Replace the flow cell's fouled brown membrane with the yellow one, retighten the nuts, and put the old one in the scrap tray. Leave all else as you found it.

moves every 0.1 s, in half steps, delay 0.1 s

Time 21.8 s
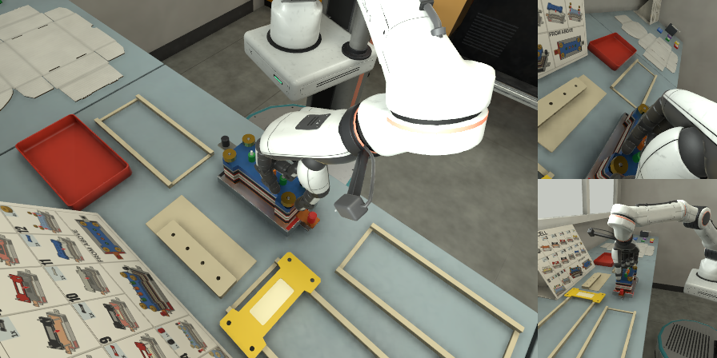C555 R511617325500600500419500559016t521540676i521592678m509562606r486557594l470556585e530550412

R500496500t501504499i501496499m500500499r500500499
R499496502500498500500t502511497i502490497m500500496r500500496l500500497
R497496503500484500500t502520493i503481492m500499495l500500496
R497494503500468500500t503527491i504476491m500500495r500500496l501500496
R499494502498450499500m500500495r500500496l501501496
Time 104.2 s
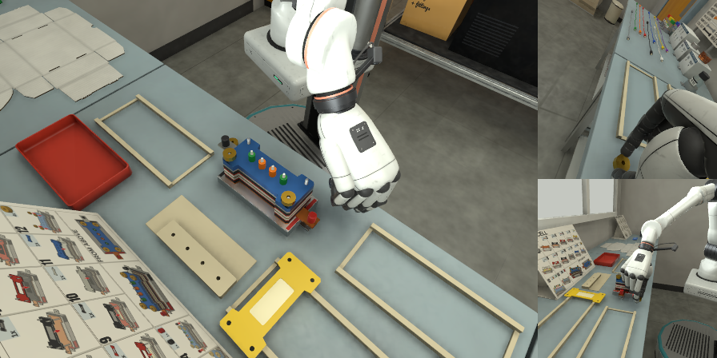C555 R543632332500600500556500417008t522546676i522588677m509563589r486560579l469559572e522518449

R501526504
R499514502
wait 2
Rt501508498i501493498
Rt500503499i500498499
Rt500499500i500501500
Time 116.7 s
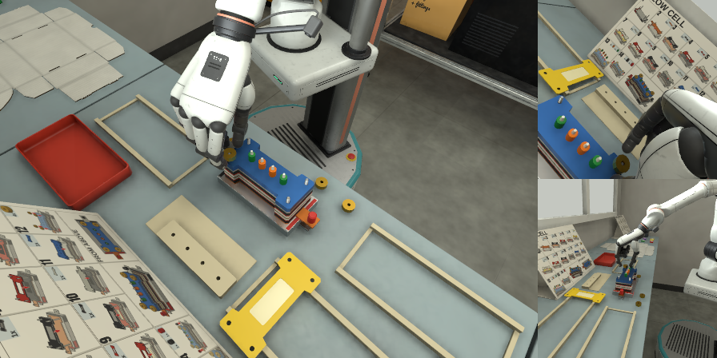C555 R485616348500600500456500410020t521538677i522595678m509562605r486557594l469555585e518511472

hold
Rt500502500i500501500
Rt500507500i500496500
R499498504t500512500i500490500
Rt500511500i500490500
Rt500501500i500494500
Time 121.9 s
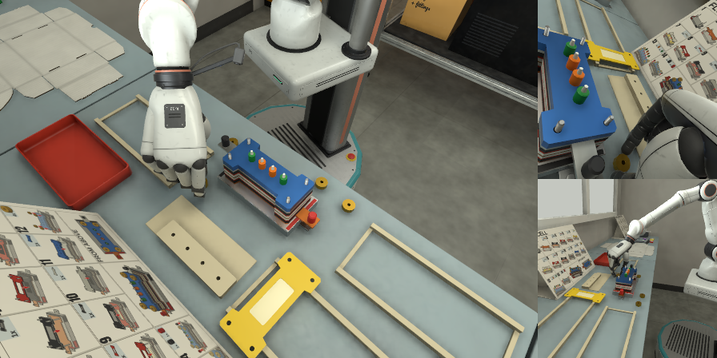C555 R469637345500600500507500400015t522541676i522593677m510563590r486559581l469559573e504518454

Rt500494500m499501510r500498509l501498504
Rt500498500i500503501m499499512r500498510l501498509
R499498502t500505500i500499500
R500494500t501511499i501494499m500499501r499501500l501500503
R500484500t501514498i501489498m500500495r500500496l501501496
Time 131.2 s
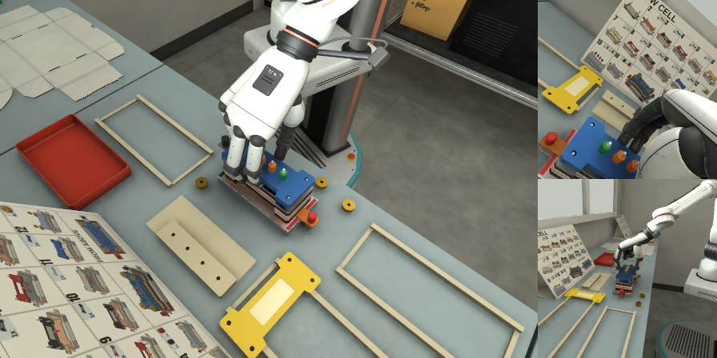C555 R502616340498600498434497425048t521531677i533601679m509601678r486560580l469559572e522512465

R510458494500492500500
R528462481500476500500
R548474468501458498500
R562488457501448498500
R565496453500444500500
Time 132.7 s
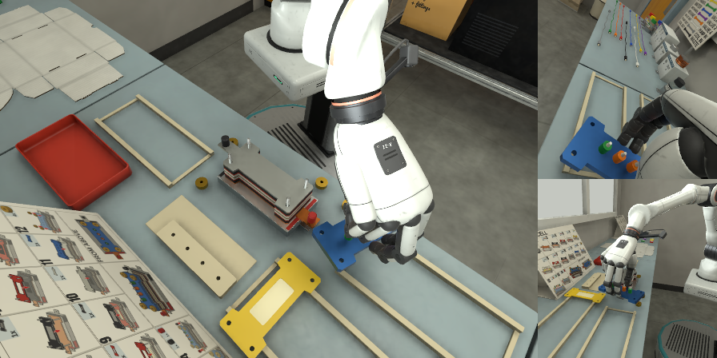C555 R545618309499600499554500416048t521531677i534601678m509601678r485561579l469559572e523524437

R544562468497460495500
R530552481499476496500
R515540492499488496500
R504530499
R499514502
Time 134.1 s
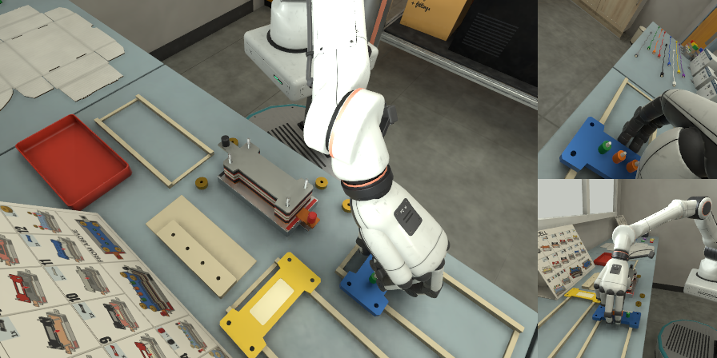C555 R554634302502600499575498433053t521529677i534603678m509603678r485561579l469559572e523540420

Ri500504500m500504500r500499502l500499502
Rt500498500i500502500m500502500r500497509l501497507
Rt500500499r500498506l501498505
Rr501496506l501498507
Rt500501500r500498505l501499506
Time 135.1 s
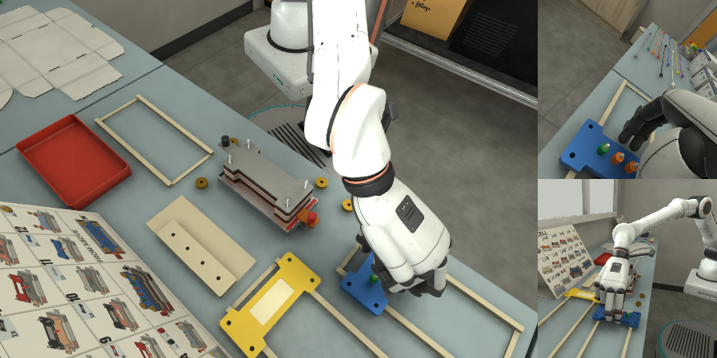C555 R554632302502600499575498433059t521526677i534607678m509607678r486557592l470556584e523539420

R502486501
hold
R499496502
hold
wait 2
R501484502t500505500i500494500m500495500
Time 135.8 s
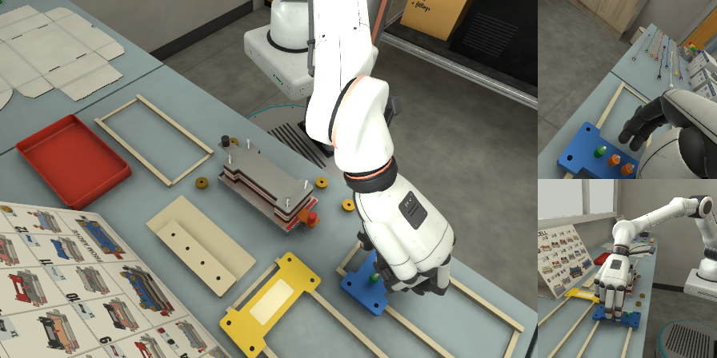C555 R554630302502600499575498433059t521526677i534607678m509607678r486557593l470556584e523538421

R499468502t500506500i500493500m500494500
R494452507498504499500i500493500m500494500
R486448515500512500500t500505500i500496500m500495500
R465450530500530500500t500503499i500497499m500498499
R445458543500548500500t500510498i499494499m500495499r500500497l500500498
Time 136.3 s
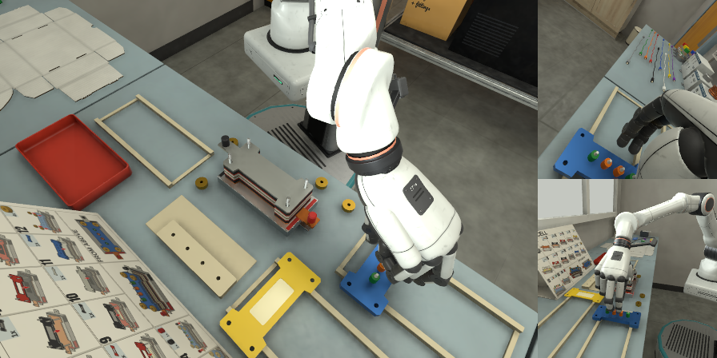C555 R553621303502600498572497430045t521533677i534599678m509600678r486557593l470556584e523534425

R432464552500556500500t500501500i500499500m500499500r500500501l500500501
R429468555501560502500t500506499i500497499m500496499r500500499l500500499
R431472554501558502500t500496501i500503500m500501500r500500502l501500501
R439474550501554502500
R441478548501550502500t500496501i500503501m500502501
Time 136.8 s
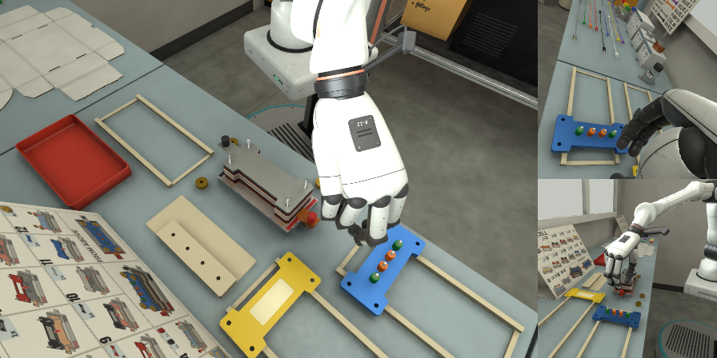C555 R535612316502600497527497404035t522539676i534595677m509596677r486557593l470556584e522519447

R441482548501550504500
R442488546501550504500
R442494544503550503500
R437498549503554503500
R429498553503560505500
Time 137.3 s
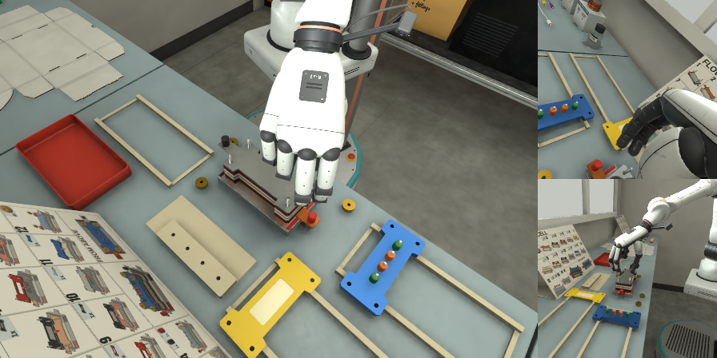C555 R519608329501600497479497402041t521535677i534598678m509598678r486557594l470556584e522513462

R432504552503556505500
R440514544503548505500
R459526530503536503500
R479534515503518503500
R494538509503506503500
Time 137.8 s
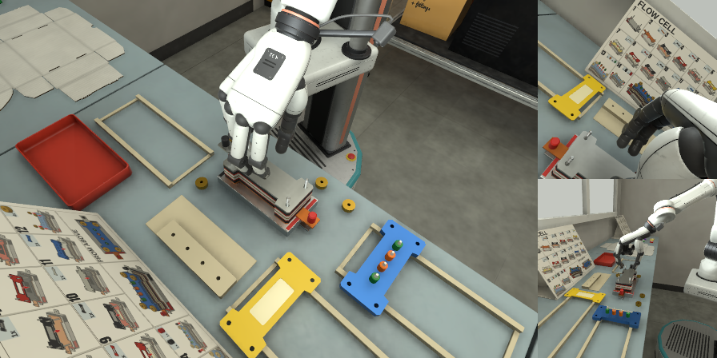C555 R503611341500600497436498423041t521535677i534598678m509598678r486557594l470556584e522511468

R499534504
R499522502
R499508502
hold
hold
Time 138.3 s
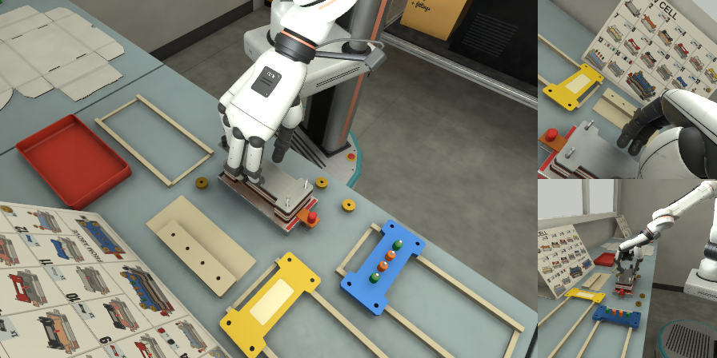C555 R502618341499600498434498425041t521535677i534598678m509598678r486557594l470556584e522512465

R498506501
R496512499
R496512501
R498508501
R499504502
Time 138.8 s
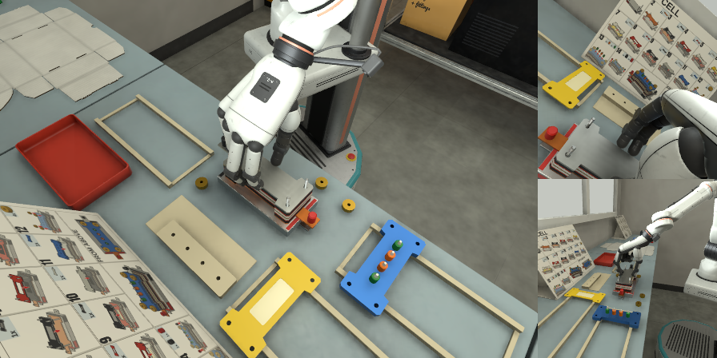C555 R502621341499600499434498425041t522535677i534598678m509598678r486557594l470556584e522512464

R499502502
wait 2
Rt500506500i500494500m500495500
R499500502
Rt500506500i500494500m500500499
R499500502t500507500i500494500m500502500
Rt500506500
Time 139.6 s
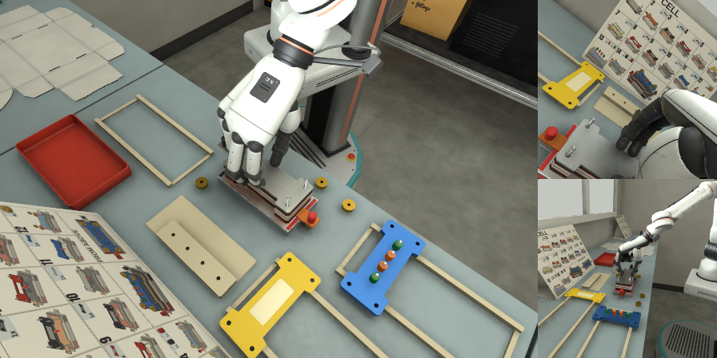C555 R502620341499600498434498425034t521539677i534592678m509596678r486557594l470556584e522512464

Rt500501499i500498499m500499500
Rt501511497i499493498m500495499r500500498l500500499
Rt502521493i498488496m500490496r500500496l500500496
Rt503529491i498485495m499488495r500500496l501500496
Rr500500496l501501496
Rr500500496l501501496
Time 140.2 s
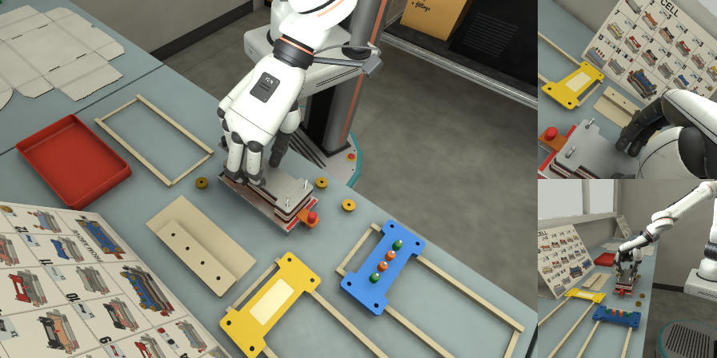C555 R502620341499600498434498425032t521540677i534592679m509596678r486557590l470556581e522512464

R499498502r500500496
R499496504r500501496l500501497
R499488504r500501496l500501497
R499476502
R499464502r499501497l500501497
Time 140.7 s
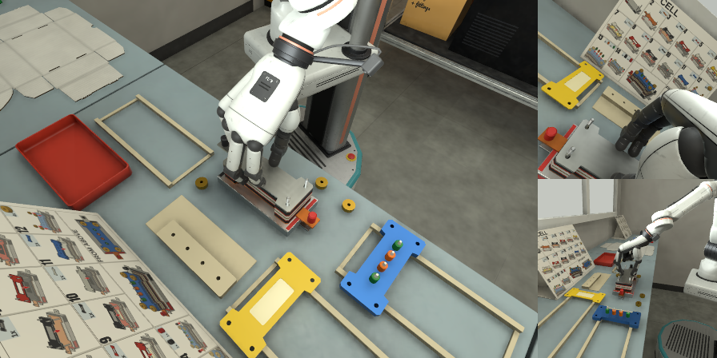C555 R501620341499600499434498425032t521541677i534591678m509596678r486557583l470558575e522512464

R499462502
R499464502r499502498l500501498
R499464502
R501472498
R505492497i499493499m500498501r500502499
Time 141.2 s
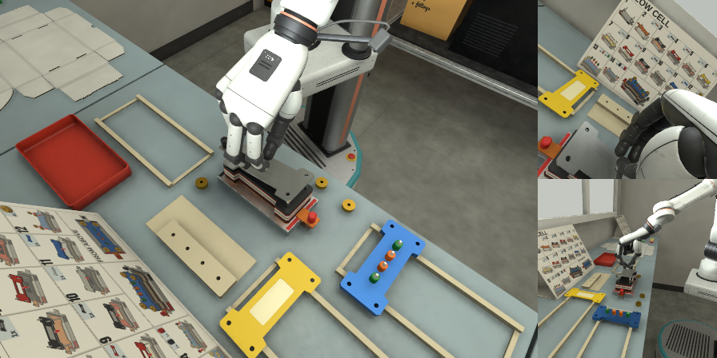C555 R501610341498600498434498425000t523564670i532580675m508584673r486559581l469559573e522511467

R505504495
R497498503t498480507i501508503m501505505r500497514l501496512
Rt499488505i501505502m501504503r500497513l501497511
Rt500501501i500499500m500498500r500499506l501499506
Rt502520493i499490497m500490496r500500496l501501497
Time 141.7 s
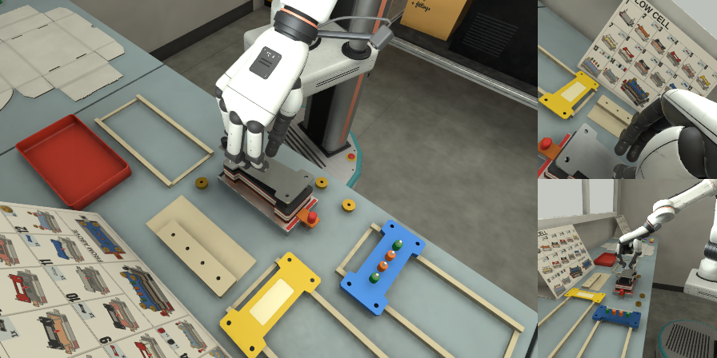C555 R502610341499600498434498425012t522552675i533584677m509587677r486557592l470556583e522511467

R499498502m500490496r500500496
Rt498482504i501510502m500508503r500500503l500500503
Rt499473505i501516502m500517504r500500503l500499505
Rt499470505i501521502m500521504r500500503l500499504
Rt500477502i500519501m500518501r500500503l500499502
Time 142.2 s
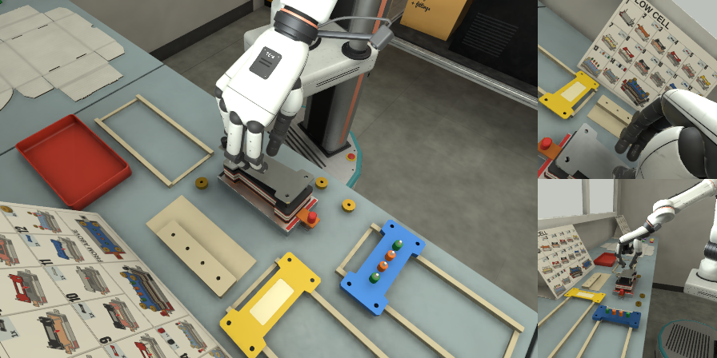C555 R502610341499600499434498425025t522544676i534591678m509591678r486557591l470556583e522511467

Rt500484500i500515500m500514500l500500501
Rt500491500
Ri500503500
hold
hold
hold
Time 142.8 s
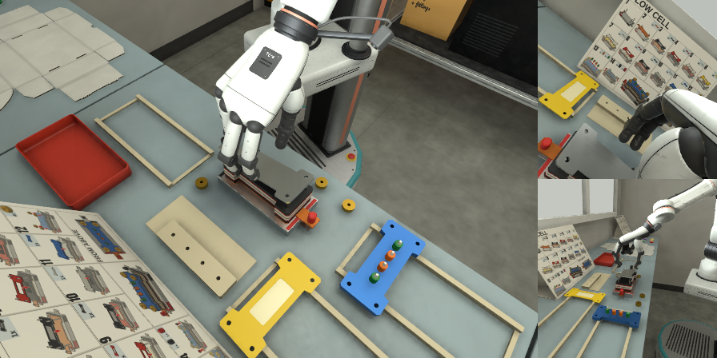C555 R502610341499600499434498425062t521525677i534608678m509608678r486557594l469555585e522511467

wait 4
R499506504497500497500
R496514505493502494500
R494520509492502492500
R493524511491500489500
R495526509489500489500
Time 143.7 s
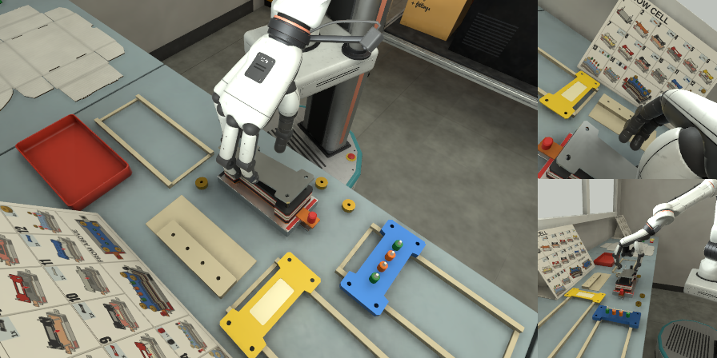C555 R501614342504600494434498425062t521525677i534608678m509608678r486557594l469555585e522511469

R495524509488500491500
R495522509490500491500
R496516507492500492500
R496508505
R499500504
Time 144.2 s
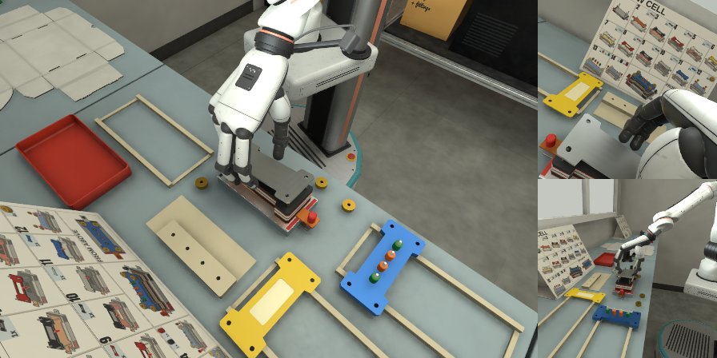C555 R501620343512598485434497425062t521525677i534608678m509608678r486557594l469555585e521511471

hold
hold
Rt500507500i500494500m500494500
R498498499t500512500i500488500m500489500
R498500499t500513500i500487500m500488500
Rt500500499i500499500m500501500
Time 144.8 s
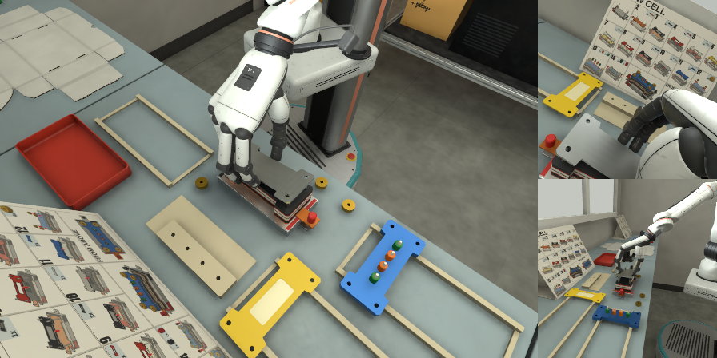C555 R500620343512598485434497425050t521530677i534601679m509602678r486557594l469555585e521511471

R501496502501502502500t501510497i499497498m500498498r500500498l501500498
R502492501505500505500t502520496i499493498m500494497r500500496l501501496
R502486499508500508500t502526494i499488497m500489496r500500496
R502480499509500511500t502524495r500500496l501501496
R503478497511498513500t502524494i498485497m499487496r500500496l501501496
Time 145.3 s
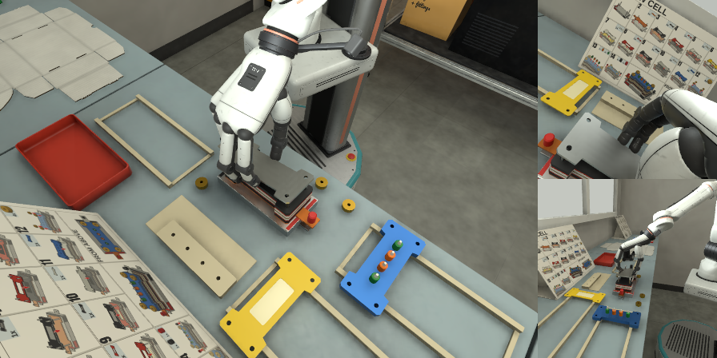C555 R500619342507599490433497425048t522532676i534602678m509602678r486557590l470556581e521511470

R505476497511498513500i498486497r500500496
R504480499508500508500t502525494r500501496l500501497
R502484501507500506500r500501496l500501497
R500492500
Rr499501496l500501497
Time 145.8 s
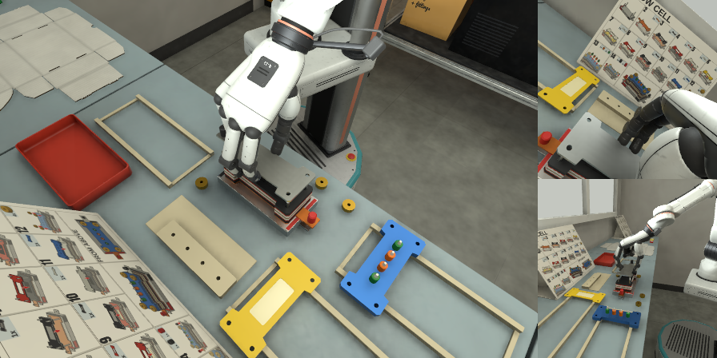C555 R501614342498600498434497425048t522532676i534601678m508602678r486558584l470558576e522511467

hold
hold
R499484502r500502498l500501499
R495470505500504500500
R482464512500518500500
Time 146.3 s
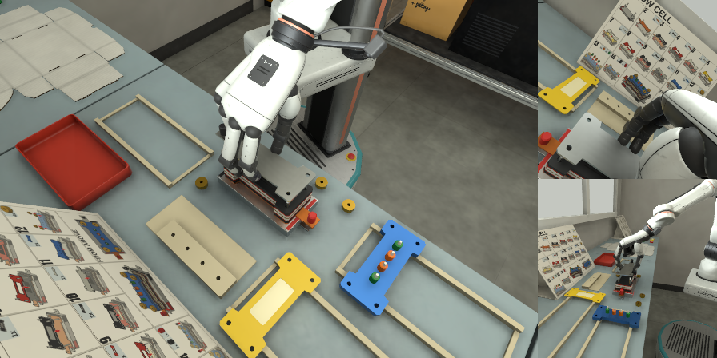C555 R501613342498600498434498425048t522532676i534601678m508602678r486560580l469559573e522511467

R466468520499532502500
R448480529499550502500
R435490534501562502500
R428496536504568501500
R425498540504572501500
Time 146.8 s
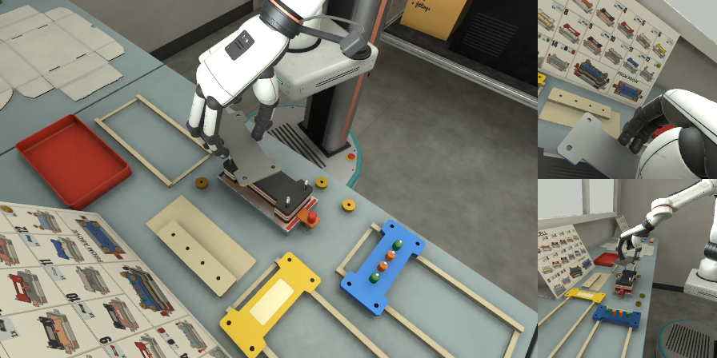C555 R488608349497600499409497459048t522532676i533601678m508602678r486560580l469560573e522512467

R425504540503572503500
R427512538503570503500
R427532540505572504500
R425552540506572502500
R430564537504566501500
